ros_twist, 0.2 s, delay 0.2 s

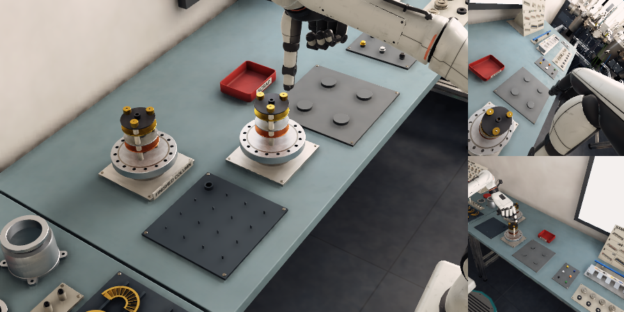R 533 -138 272, 0 0 -100, 3 -100 0, 100, tips 21 -16 175, 21 148 176, 9 62 105, -14 57 94, -31 56 84. Base. Camera 3 968 1079, 41 -63 -66, -86 -51 -5

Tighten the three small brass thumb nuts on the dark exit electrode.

finished: true
